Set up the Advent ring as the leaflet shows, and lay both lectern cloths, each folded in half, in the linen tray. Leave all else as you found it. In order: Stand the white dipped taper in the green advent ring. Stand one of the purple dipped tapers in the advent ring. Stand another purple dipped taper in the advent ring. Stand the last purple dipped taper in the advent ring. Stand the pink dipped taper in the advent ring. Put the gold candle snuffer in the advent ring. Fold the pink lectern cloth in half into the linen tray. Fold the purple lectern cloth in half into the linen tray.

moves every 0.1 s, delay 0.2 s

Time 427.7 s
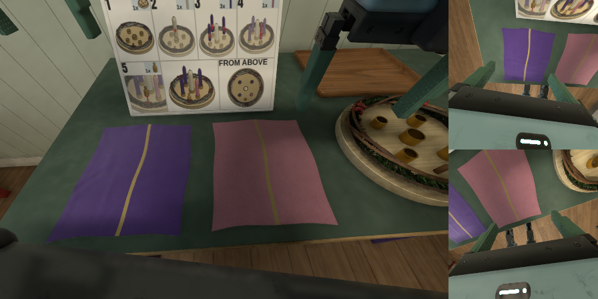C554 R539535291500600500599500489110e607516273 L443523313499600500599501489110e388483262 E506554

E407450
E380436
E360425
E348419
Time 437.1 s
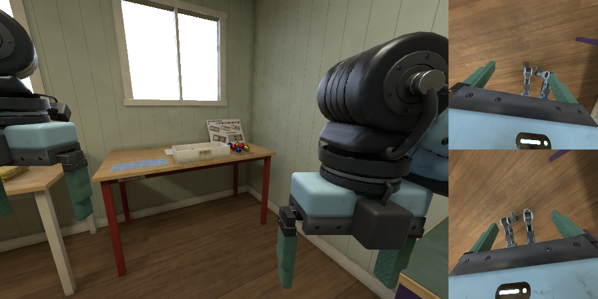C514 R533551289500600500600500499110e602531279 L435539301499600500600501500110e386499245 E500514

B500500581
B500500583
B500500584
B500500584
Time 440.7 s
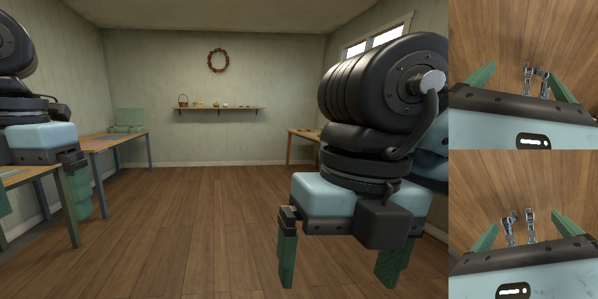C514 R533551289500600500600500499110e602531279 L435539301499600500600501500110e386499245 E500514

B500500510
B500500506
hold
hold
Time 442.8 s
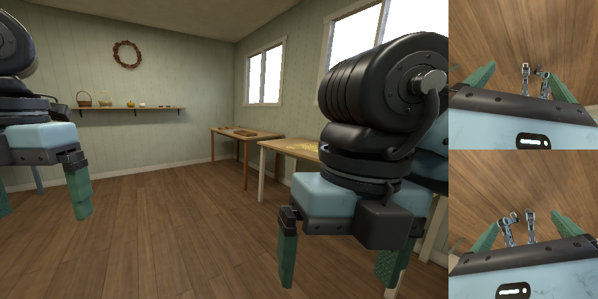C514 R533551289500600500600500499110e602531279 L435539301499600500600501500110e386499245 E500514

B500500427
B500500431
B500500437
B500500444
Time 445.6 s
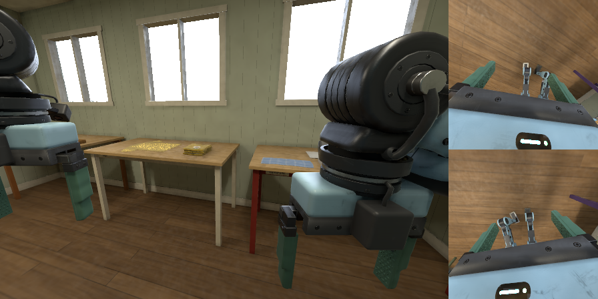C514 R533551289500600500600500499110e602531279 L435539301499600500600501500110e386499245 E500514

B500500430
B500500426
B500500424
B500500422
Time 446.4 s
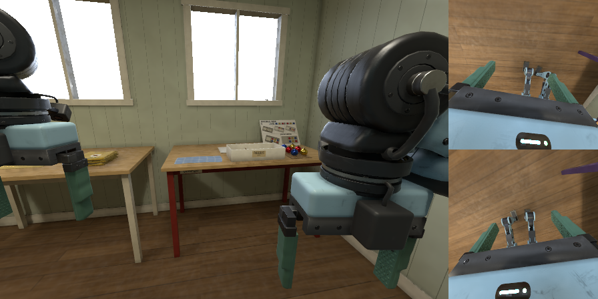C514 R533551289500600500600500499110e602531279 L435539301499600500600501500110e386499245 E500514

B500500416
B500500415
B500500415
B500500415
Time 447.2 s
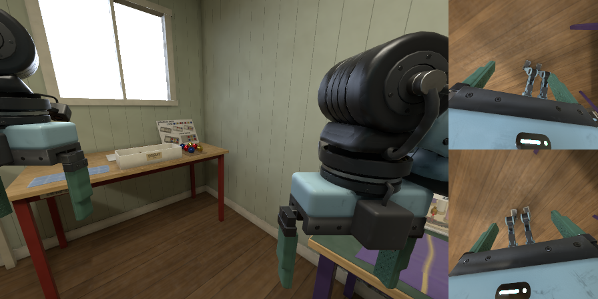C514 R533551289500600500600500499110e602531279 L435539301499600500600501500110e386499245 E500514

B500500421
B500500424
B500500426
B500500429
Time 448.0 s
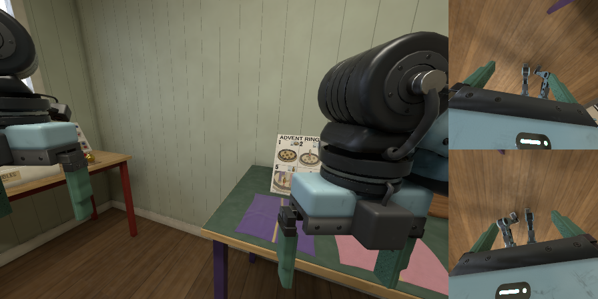C514 R533551289500600500600500499110e602531279 L435539301499600500600501500110e386499245 E500514

B500500446
B500500451
B500500455
B500500459
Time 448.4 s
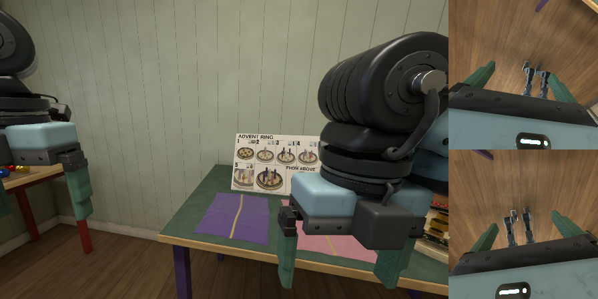C514 R533551289500600500600500499110e602531279 L435539301499600500600501500110e386499245 E500514

B500500464
B500500468
B500500473
B500500478
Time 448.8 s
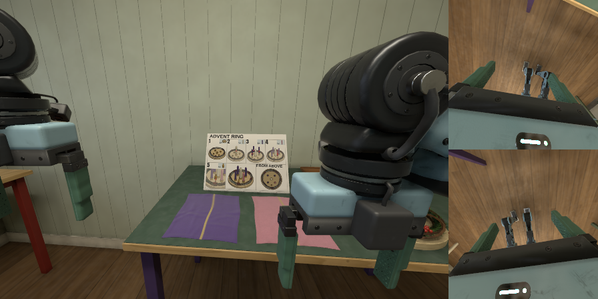C514 R533551289500600500600500499110e602531279 L435539301499600500600501500110e386499245 E500514

B500500483
B500500488
B500500494
hold
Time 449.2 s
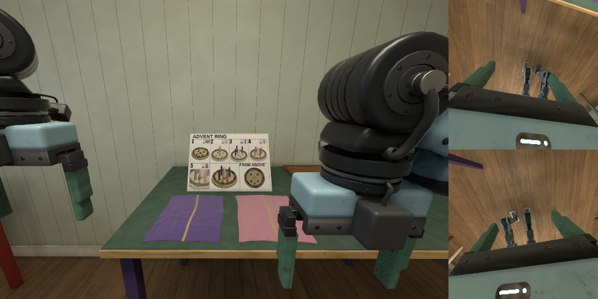C514 R533551289500600500600500499110e602531279 L435539301499600500600501500110e386499245 E500514

hold
E500505
E500523
E500546
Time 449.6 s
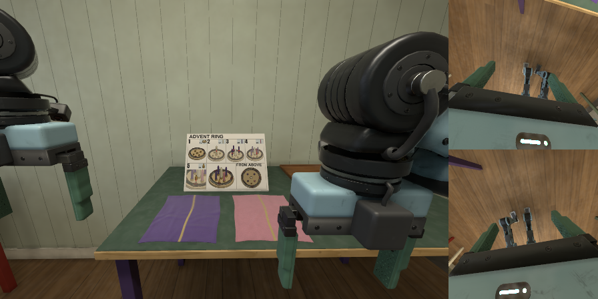C514 R533551289500600500600500499110e602531279 L435539301499600500600501500110e386499245 E500514

E500558
E500549
hold
hold
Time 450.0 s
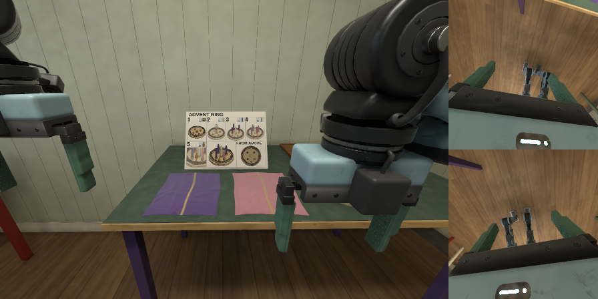C523 R533548289500600500600500499110e602528279 L435535302499600500600501500110e386495245 E500523

hold
hold
hold
hold
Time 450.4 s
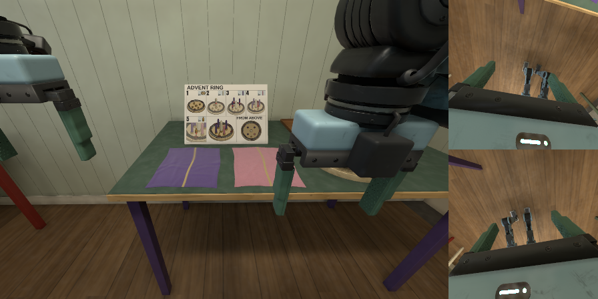C528 R533545290500600500600500499110e602525279 L435533302499600500600501499110e386493246 E500529

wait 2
B500502499
B500504498
B500505497
B501506496
B501508495
B501510495
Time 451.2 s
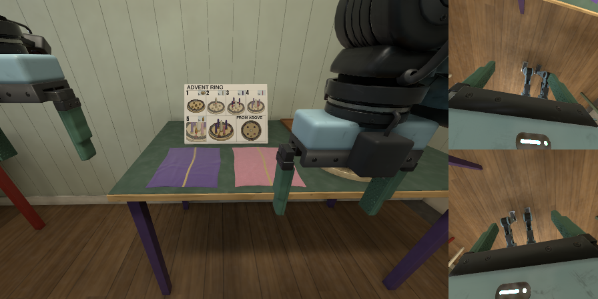C528 R533545290500600500600500499110e602525279 L435533302499600500600501499110e386493246 E500529

B500512494
B500513493
B501515492
B502516491
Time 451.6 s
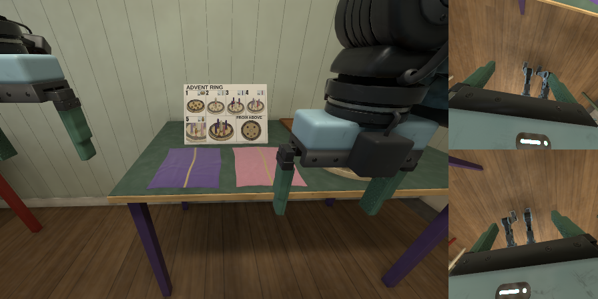C528 R533545290500600500600500499110e602525279 L435533302499600500600501499110e386493245 E500529

B502518490
B501519490
B501520489
B501522488
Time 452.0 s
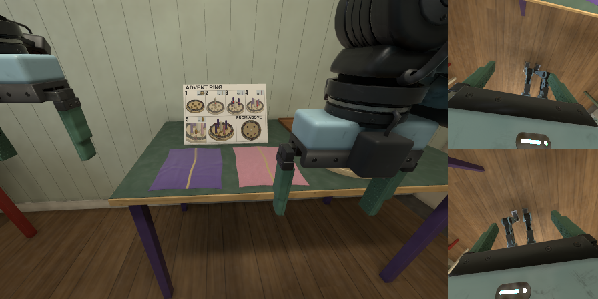C528 R533545290500600500600500499110e602525279 L435533302499600500600501499110e386493245 E500529

B502523487
B502525487
B502526486
B502527485
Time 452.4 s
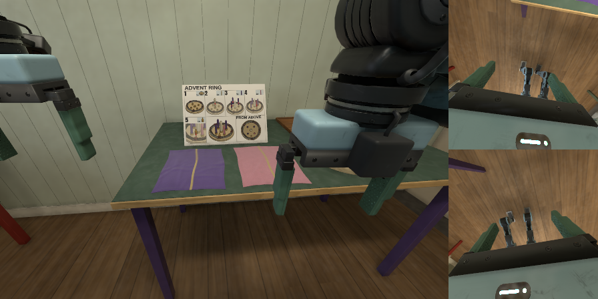C528 R533545290500600500600500499110e602525279 L435533302499600500600501499110e386493246 E500529

B502528485
B502530484
B502531483
B502531483
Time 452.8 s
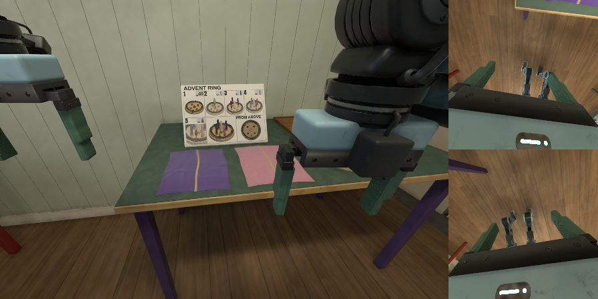C528 R533545290500600500600500499110e602525279 L435533302499600500600501499110e386493246 E500529

B502532483
B503534482
B503535481
B503535481
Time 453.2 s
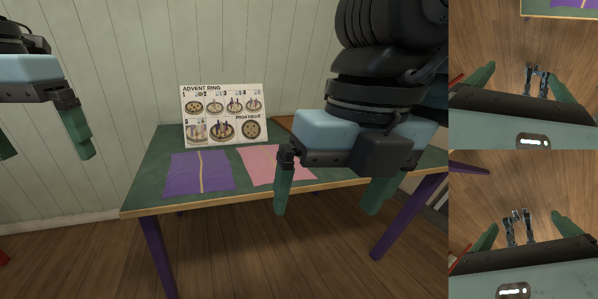C528 R533545290500600500600500499110e602525279 L435533302499600500600501499110e385493246 E500529

B503536480
B503537480
B503537480
B503538479
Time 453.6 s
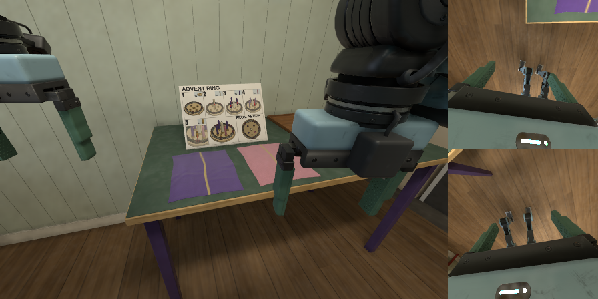C528 R533545290500600500600500499110e602525279 L435533302499600500600501499110e385493246 E500529

B503539479
B503539479
B503539479
B503540478
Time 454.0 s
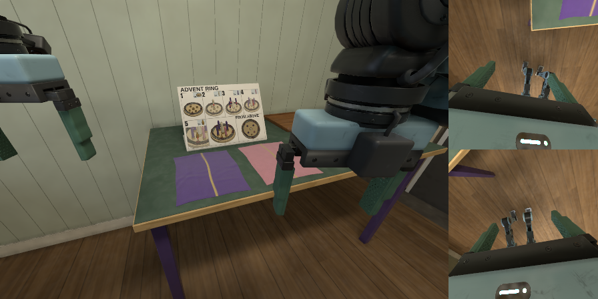C528 R533545290500600500600500499110e602525279 L435533302499600500600501499110e385493246 E500529

B503540478
B503540478
B503540479
B503540478
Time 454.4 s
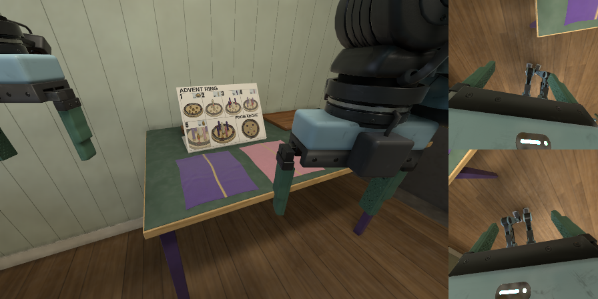C528 R533545290500600500600500499110e602525279 L435533302499600500600501499110e386493246 E500529

B503540478
B503540478
B503540479
B503540479
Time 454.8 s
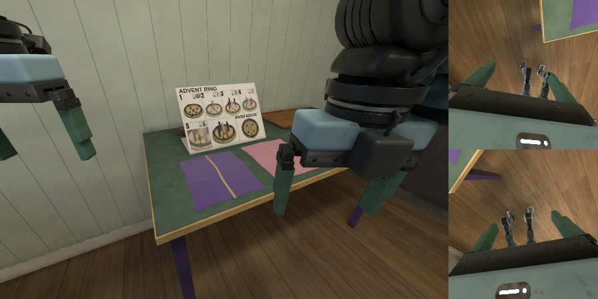C528 R533545290500600500600500499110e602525279 L435533302499600500600501499110e386493246 E500529

B503539478
B503539478
B503539479
B503538480
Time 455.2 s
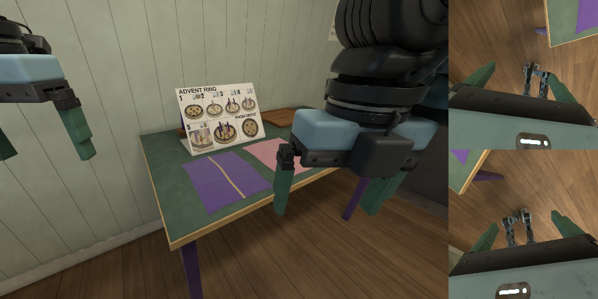C528 R533545290500600500600500499110e602525279 L435533302499600500600501499110e386493246 E500529

B503537480
B503537480
B503536480
B503535481
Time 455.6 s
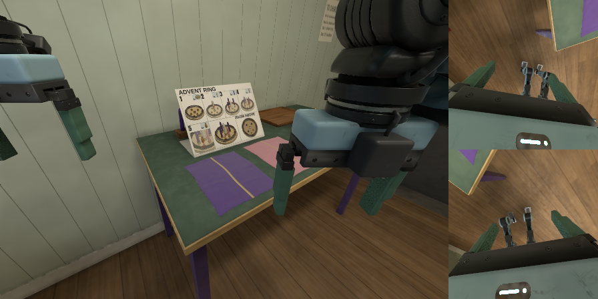C528 R533545290500600500600500499110e602525279 L435533302499600500600501499110e386493246 E500529

B503535481
B502534482
B502533482
B502532483
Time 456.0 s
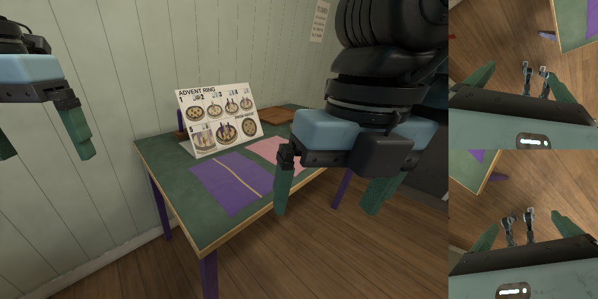C528 R533545290500600500600500499110e602525279 L435533302499600500600501499110e386493246 E500529

B503531483
B503530484
B502529484
B502527485
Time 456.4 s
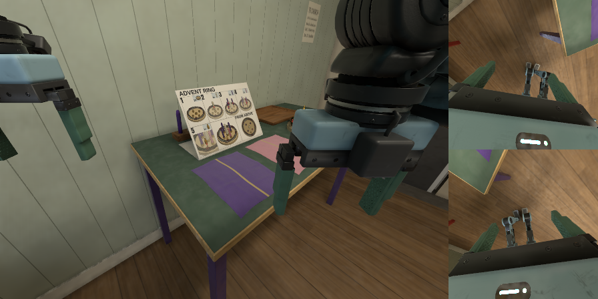C528 R533545290500600500600500499110e602525279 L435533302499600500600501499110e386493246 E500529

B502526486
B501525487
B501524487
B502522488
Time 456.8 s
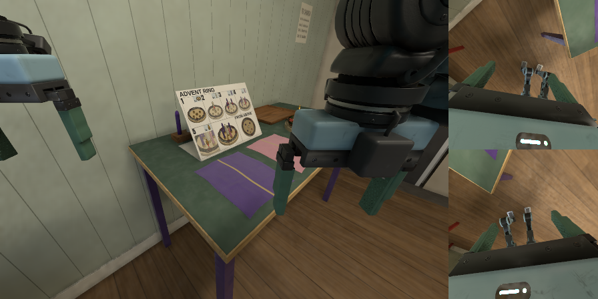C528 R533545290500600500600500499110e602525279 L435533302499600500600501499110e386493246 E500529

B502520489
B501519489
B501518490
B501517491
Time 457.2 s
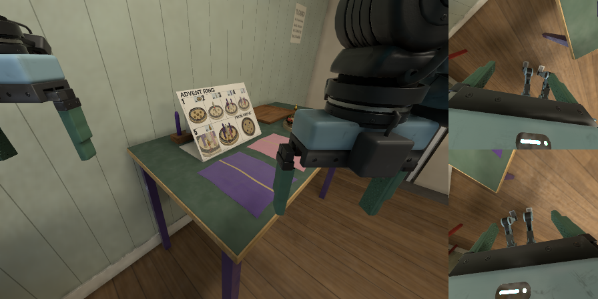C528 R533545290500600500600500499110e602525279 L435533302499600500600501499110e386493246 E500529

B501515492
B501513493
B501512494
B501510495
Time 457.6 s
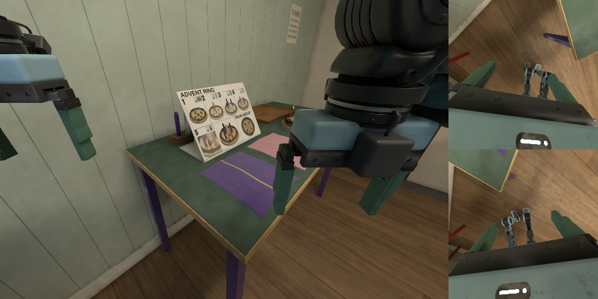C528 R533545290500600500600500499110e602525279 L435533302499600500600501499110e386493246 E500529

B500508495
B500507496
B500505497
B500504498
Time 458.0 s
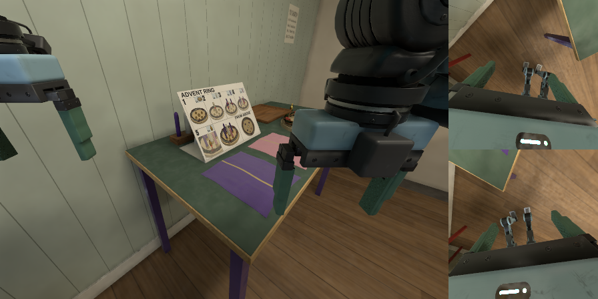C528 R533545290500600500600500499110e602525279 L435533302499600500600501499110e386493245 E500529

hold
hold
hold
hold
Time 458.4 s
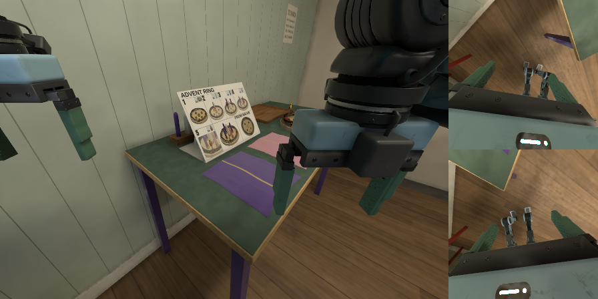C528 R533545290500600500600500499110e602525279 L435533302499600500600501499110e386493246 E500529

R500497500 L500497500e501495498
R500492499e499495500 L500492499e503488495
R500487499e499489499 L500486499e504481493
R500482500e499483497 L500482500e505476493
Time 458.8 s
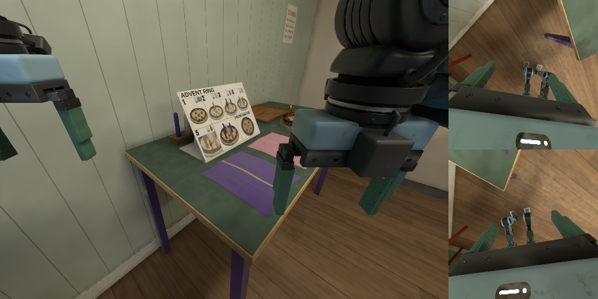C528 R533545290500600500600500499110e602525279 L435533302499600500600501499110e386493245 E500529

R500478500e499478496 L500478500e505474494
R500474500501500500500e499476496 L500474500501500500500e506473494
R500474500e498476496 L500474500e506474494
R500477499e499478497 L500476499e505477496
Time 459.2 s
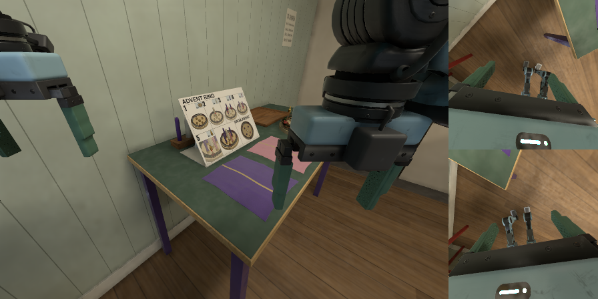C528 R533545292500600500600500499110e601526280 L435532304499600500600501499110e388490245 E500529

R500480500e499480497 L500479500e504479497
R500481500e499481497 L500482500e503480498
R500480500e499480497 L500481500e503479498
R500481500e500480497 L500480500e503478497
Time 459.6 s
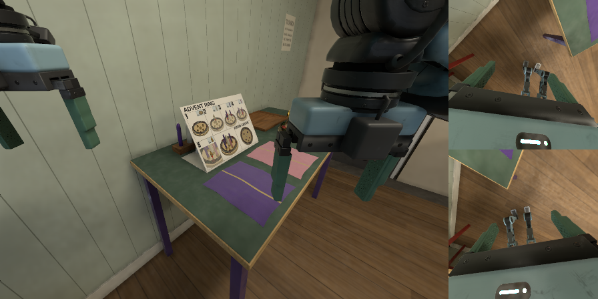C528 R533543294500600501600500499110e601525281 L435530306499600501600501499110e390489245 E500529

R500480500e500479497 L500479500e503478497
R500479500e499479497 L500479500e503478497
R500478500e499479497 L500479500e504478497
R500480500e499480497 L500481500e503479497
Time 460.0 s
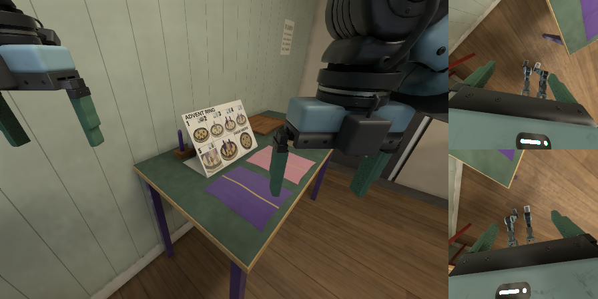C528 R533543296500600501600500499110e601525282 L435530309499600501600501499110e392488246 E500529

R500481500e500480497 L500481500e502479497
R500480500e499479496 L500479500e503477497
R500478500e499478496 L500478500e504476497
R500479500e499479496 L500479500e503477497
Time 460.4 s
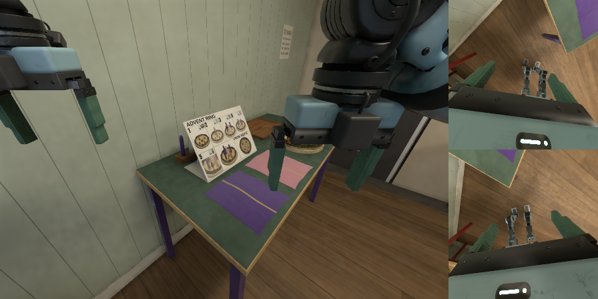C528 R533543299500600501600500499110e600525283 L435531312499600501600501499110e393488248 E500529

R500481500e499480495 L500481500e503477497
R500483500e499481495 L500483501e504477497
R500487501e500483494 L500487501e503478498
R500493501e500489496 L500494501499500500500e502485500
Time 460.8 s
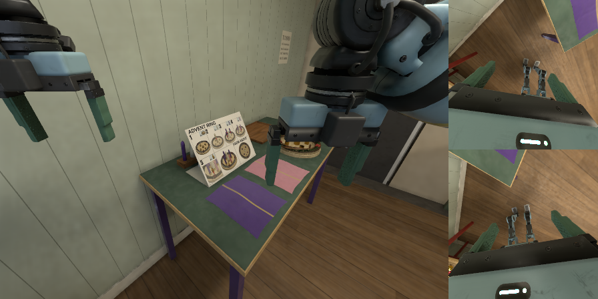C528 R533545304500600501600500499110e600527286 L435532316499600501600501499110e395488251 E500529

R500499501499500500500e500496498 L500500502
R500503501
hold
hold
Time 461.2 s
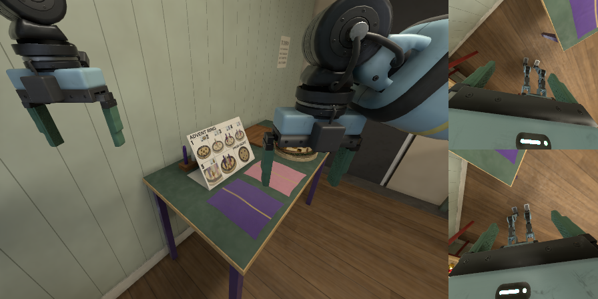C528 R533550309500600500600500499110e600530289 L435538321499600500600501499110e396490256 E500529

hold
R500498500 L500498499
R500492499501500500500 L500492498501500500500
R500482498e499483494 L500481497e501488494
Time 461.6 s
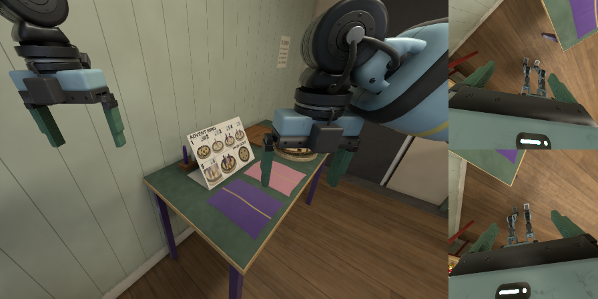C528 R533550309500600500600500499110e600530289 L435538322499600500600501499110e396490256 E500529

R500473496502500500500e498474490 L500472496502500500500e501481494
R500470497e497473488 L500469497e500480496
R500478499e496479489 L500478499e500486502
R500484502e496481487 L500485503e501490503
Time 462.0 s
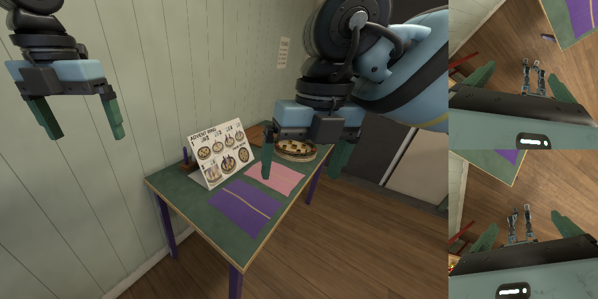C528 R533547311500600503600500499110e599528290 L435534323499600502600501499110e396490257 E500529

R500495505498500500500e497487488 L500496505498500500500e502496506
R500503504e498497495 L500505505498500500500e501503508
R500505502499500500500
L500502501
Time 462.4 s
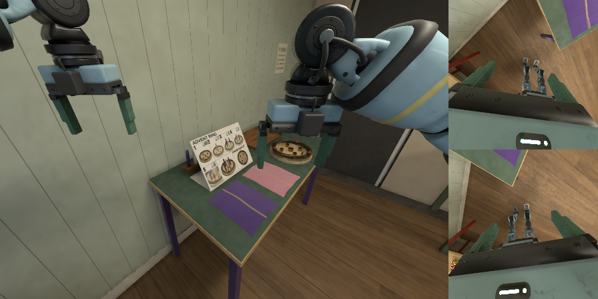C528 R533550323500600501600500499110e598530296 L435537335499600501600501499110e397496270 E500529

hold
R500497498
L500499499500500500500
L500499500 B502497500
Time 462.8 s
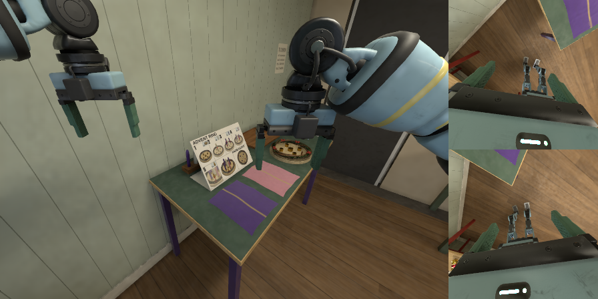C528 R533552324500600500600500499110e598531296 L435539336499600500600501499110e397497271 E500529

B505493501
B508489502
B510484502
B512480502
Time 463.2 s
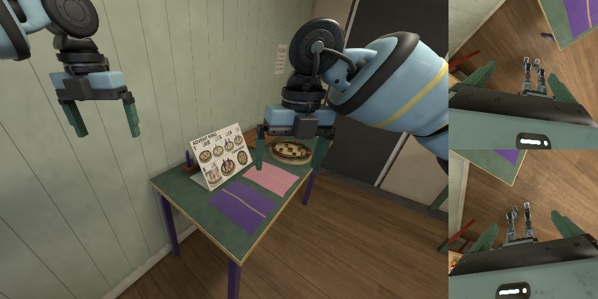C528 R533552324500600500600500499110e598532296 L435539337499600500600501499110e397497272 E500529

B514477502
B517475503
B519472503
L500500501 B520469504
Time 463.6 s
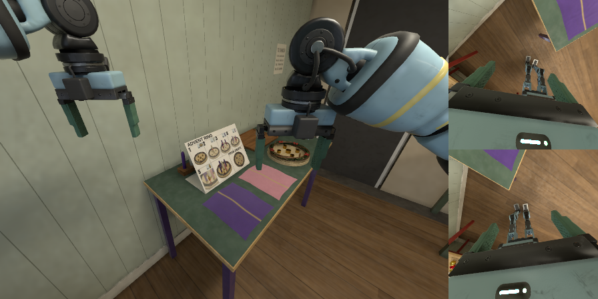C528 R533552324500600500600500499110e598532296 L435539336499600500600501499110e397497271 E500529

B522467504
B523465504
B524463504
B524463504
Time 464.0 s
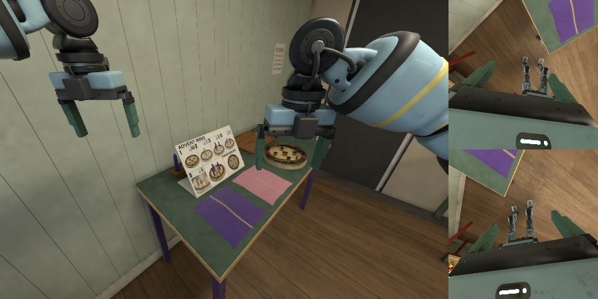C528 R533552324500600500600500499110e598532296 L435539336499600500600501499110e397497271 E500529

B524463504
B524463505
B524464505
B523465504
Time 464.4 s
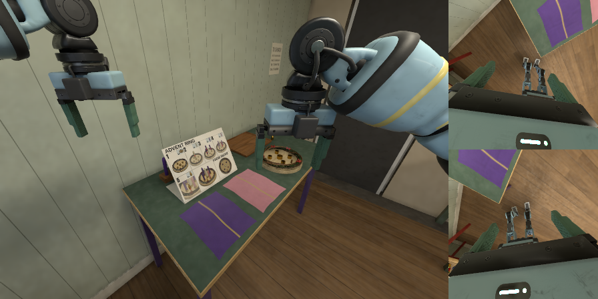C528 R533552324500600500600500499110e598532296 L435539336499600500600501499110e397497271 E500529

B522467503
B521468504
B519470504
B517473503
